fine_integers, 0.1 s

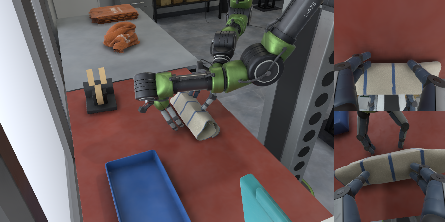R 354 -3 80, 57 -2 -82, -11 -99 -6, 90, tips 0 -54 145, 12 53 146, -12 53 146. L 453 -3 28, -47 2 -88, -12 -99 5, 80, tips 0 50 145, 12 -48 147, -12 -48 147. Base. Camera 752 764 635, -27 -77 -57, -93 36 -4
35438,-279,8012,-29713,1908,-9294,8951,0,-5371,14525,1152,5307,14641,-1151,5273,14641,45286,-254,2809,30247,-2048,-7588,8027,0,4960,14542,1151,-4778,14678,-1152,-4778,14661,0,0,0

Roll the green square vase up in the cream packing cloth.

34105,-274,6664,-29704,1900,-9304,8925,0,-5392,14542,1151,5266,14686,-1151,5344,14703,45565,-303,2701,30676,-2053,-6112,7972,0,4938,14508,1151,-4806,14679,-1152,-4739,14661,-11,0,0
